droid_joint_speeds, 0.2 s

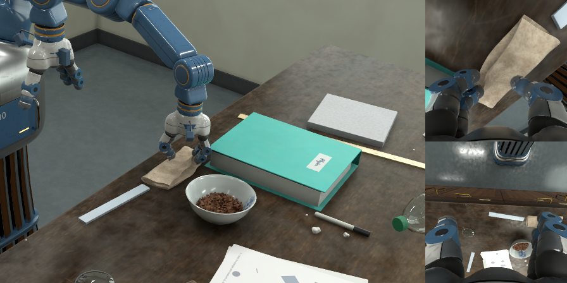R joints -13 26 -8 96 -19 62 -75, 486 -174 1169, 0 0 -100, 0 100 0, 115, tips 0 -72 116, 15 70 117, -15 70 117. L joints -1 79 9 36 -31 70 55, 652 112 953, -2 0 -100, -76 -64 1, 42, tips 0 33 116, 15 -32 117, -16 -31 118. Torso joints 291. Camera 1430 -1161 1833, -42 76 -49, 84 53 10

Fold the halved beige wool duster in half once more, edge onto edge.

[0.00, 0.01, 0.00, -0.01, 0.00, 0.00, 0.00, 0.00, 0.000, 0.000, 0.000, 0.000, 0.000, 0.000, 0.000, 0.000, 0.000, -0.03, -0.20, 0.00, 0.20, -0.01, -0.02, -0.04, 0.65, 0.000, 0.000, 0.000, 0.000, 0.000, 0.000, 0.000, 0.000, 0.000, 0.000]
